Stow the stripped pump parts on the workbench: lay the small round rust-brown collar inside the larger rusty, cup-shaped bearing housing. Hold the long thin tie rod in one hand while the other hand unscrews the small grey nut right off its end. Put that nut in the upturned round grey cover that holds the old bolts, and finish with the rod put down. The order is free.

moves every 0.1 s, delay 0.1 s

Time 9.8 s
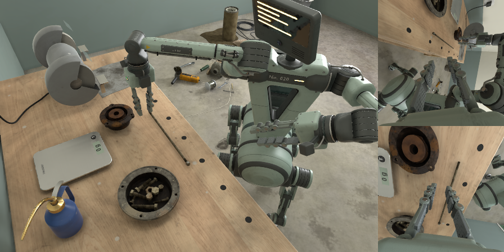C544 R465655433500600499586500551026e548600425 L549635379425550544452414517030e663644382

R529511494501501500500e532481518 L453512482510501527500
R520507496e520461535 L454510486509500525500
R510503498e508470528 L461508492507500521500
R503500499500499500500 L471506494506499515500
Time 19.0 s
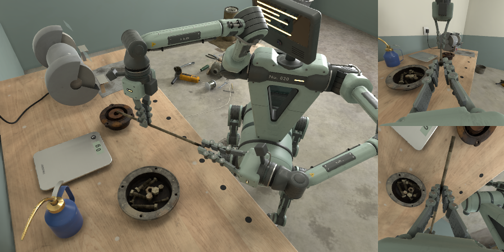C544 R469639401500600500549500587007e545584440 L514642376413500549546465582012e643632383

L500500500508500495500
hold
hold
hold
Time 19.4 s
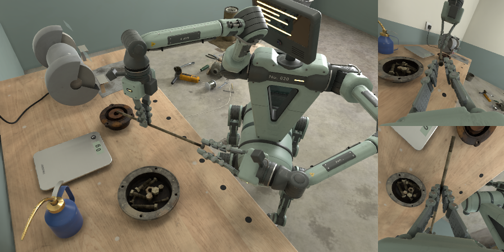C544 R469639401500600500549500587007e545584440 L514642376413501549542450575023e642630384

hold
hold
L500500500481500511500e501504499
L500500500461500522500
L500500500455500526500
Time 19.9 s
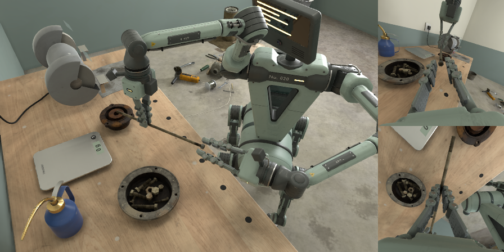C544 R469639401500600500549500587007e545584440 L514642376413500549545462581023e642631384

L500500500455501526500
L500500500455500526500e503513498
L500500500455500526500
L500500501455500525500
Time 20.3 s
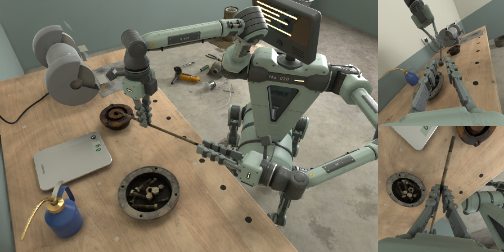C544 R469639401500600500549500587007e545584440 L514642376413500549543550575023e644639382

L500500500455500526500
L501500500455501526500
L500500499455500526500
L500500500455500526500
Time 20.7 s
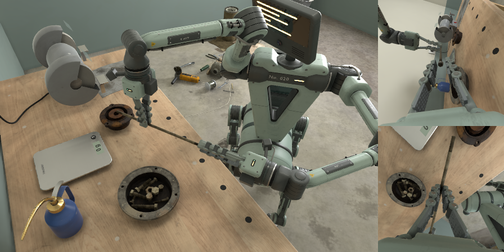C544 R469639401500600500550500587007e545584440 L514642376413501550517594529023e644645382

L500500501455500526500
L500500500455500526500e498514500
L500500500455501525500
L500500500455501525500
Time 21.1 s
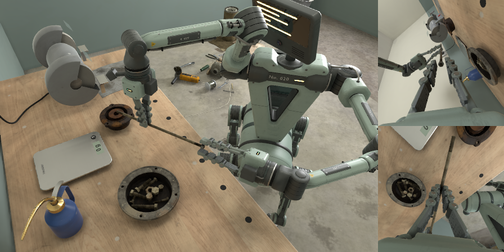C544 R469639401500600500549500587007e545584440 L514642376413501549478589461023e644653382

L500500500456500526500
L500500500456500526500
L500500501455501526500
L500500501455501526500e494512502
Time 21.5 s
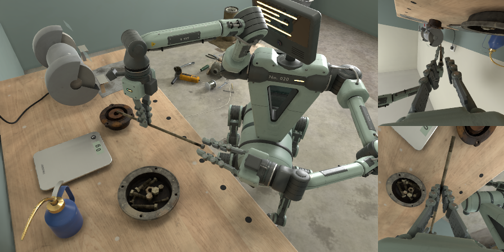C544 R469639401500600500549500587007e545584440 L514642376413501549453530417023e642660382

L500500500455500526500
L500499500455500526500
L500500500455500526500
L500500500455500526500
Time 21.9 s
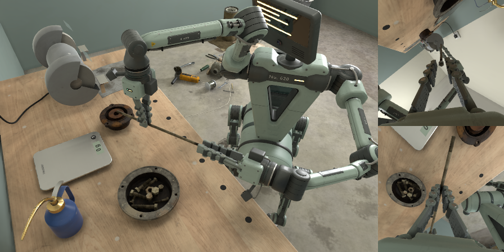C544 R469639401500600500549500587007e545584440 L514642376413500549459443428023e639668384

L500500500455500525500
L499500500455501525500e493509504
L500500500458501524500
L500500500474500515500
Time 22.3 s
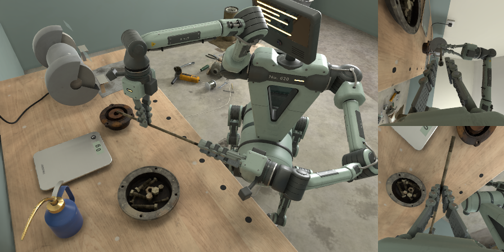C544 R469639401500600500549500587007e545584440 L514642376413501549486404478023e636672385

hold
hold
L500500500500500500477
hold
hold
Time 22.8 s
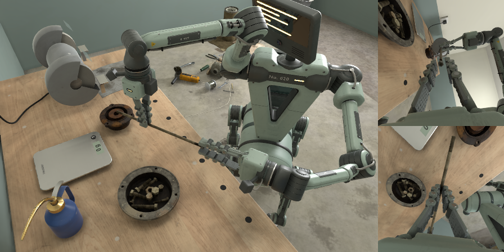C544 R469639401500600500549500587007e545584440 L514642376413501549500400501023e635674386

hold
hold
hold
hold
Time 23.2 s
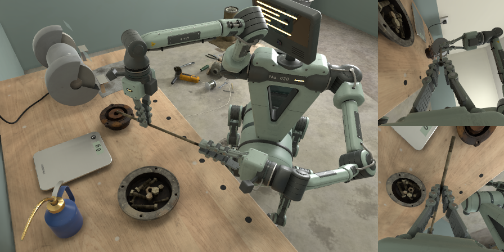C544 R469639401500600500549500587007e545584440 L514642376413501549500400501013e635674386

hold
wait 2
L500500500520500489500
L500500500539500478500
L501500500545500474500
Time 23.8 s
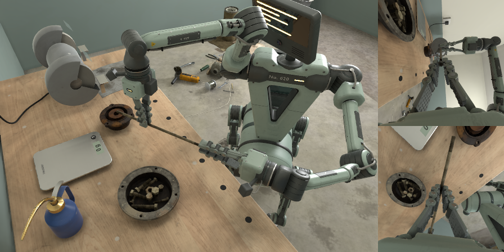C544 R469639401500600500550500587007e545584440 L513642376413500549488403479012e635673386

L501500500545500474500e509485495
L501500500545500474500
L501500500545500474500
L500500500545500474500
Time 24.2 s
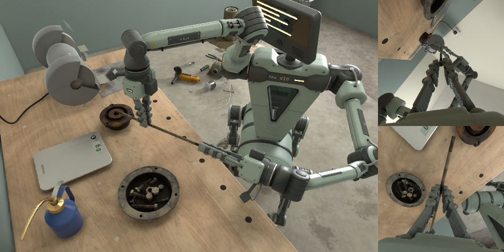C544 R469639401500600500549500587007e545584440 L514642376413500550457450425012e639667384

L500500500545500474500
L501500500545500474500
L501500500544500474500e506481497
L500499500545500474500
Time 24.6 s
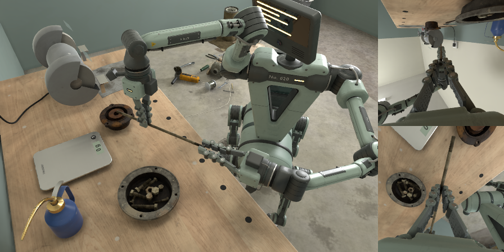C544 R469639401500600500549500587007e545584440 L514642376413500550452528417012e641662382

L500499500545499474500
L501500500545500474500
L501500500545500474500
L500500500544500474500
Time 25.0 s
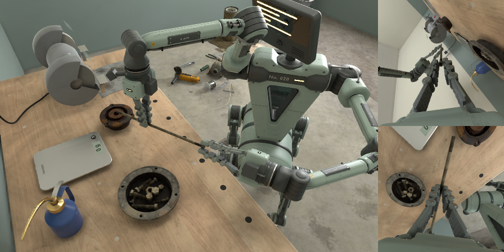C544 R469639401500600500549500587007e545584440 L514642376413500550477589460012e643654382

Re499500500 L500500500545500474500e502480500
L501500500545500474500
L501500500544500474500
L500499500545500474500
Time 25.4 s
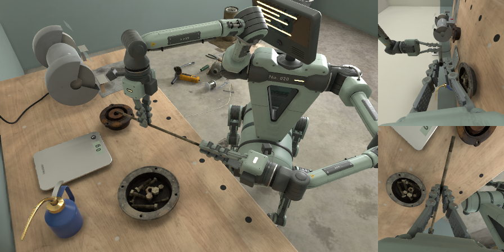C544 R469639401500600500549500587007e545584440 L514642376413500549521591535012e644645382

L500500500545500474500
L500500500545500474500
L501500500545500474500e500481503
L501499500545500474500
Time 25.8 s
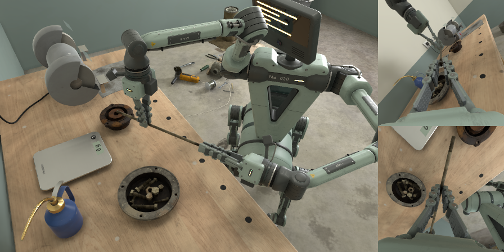C544 R469639401500600500549500587007e545584440 L514642376413500549545543579012e644640382

L500500500544500474500
L500500500544500474500
L501500500542500476514
L501500500526500485511
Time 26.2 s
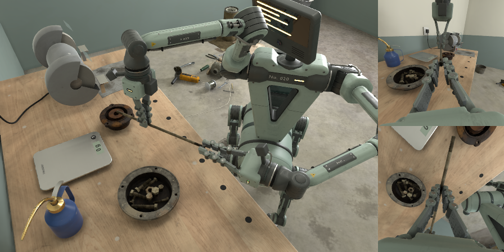C544 R469639401500600500549500587007e545584440 L514642376413500549546465582012e643632383

L500500500508500495500
hold
hold
hold
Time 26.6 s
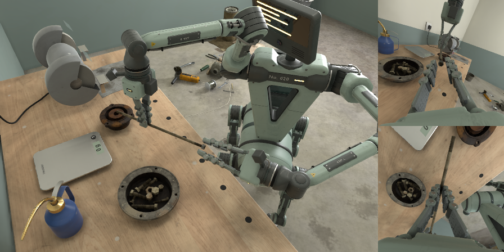C544 R469639401500600500550500587007e545584440 L514642376413500549542450575023e643630384

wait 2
L500500500481500511500e500503499
L500500500461500522500
L500500500455500525500
L500500500455500526500
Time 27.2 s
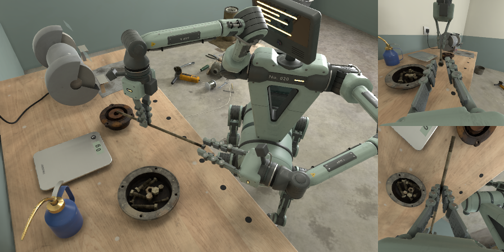C544 R469639401500600500550500587007e545584440 L514642376413501549549491587023e644634383

L501500500455501526500
L501500499455501526500
L500500499455500526500
L500500500455500526500e502513499
